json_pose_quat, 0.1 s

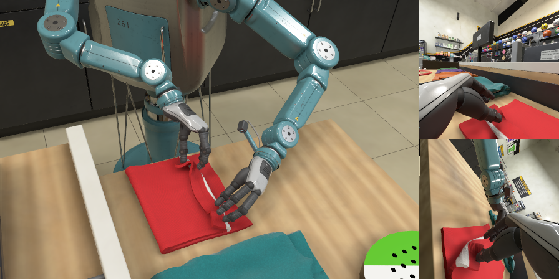R 441 301 830, 42 16 -90, 17 95 25, 38, tips 15 23 128, 22 73 130, 4 79 129. L 548 423 827, 61 -55 -57, -79 -50 -36, 37, tips 15 -23 128, 22 -73 129, 2 -78 130. Camera 1163 611 1561, -71 -26 -65, -38 93 4
{"right": {"position": [0.441, 0.301, 0.830], "rotation": [0.203, 0.112, 0.967, 0.104], "gripper": 0.038, "thumb": [0.015, 0.023, 0.128], "index": [0.022, 0.073, 0.130], "middle": [0.004, 0.079, 0.129]}, "left": {"position": [0.548, 0.423, 0.827], "rotation": [0.064, 0.735, -0.496, 0.458], "gripper": 0.037, "thumb": [0.015, -0.023, 0.128], "index": [0.022, -0.073, 0.129], "middle": [0.002, -0.078, 0.130]}}

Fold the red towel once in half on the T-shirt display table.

{"right": {"position": [0.441, 0.301, 0.833], "gripper": 0.096, "thumb": [0.015, -0.013, 0.123], "index": [0.021, 0.106, 0.125], "middle": [0.005, 0.103, 0.126]}, "left": {"position": [0.547, 0.423, 0.830], "gripper": 0.096, "thumb": [0.016, 0.014, 0.123], "index": [0.021, -0.106, 0.124], "middle": [0.004, -0.102, 0.127]}}
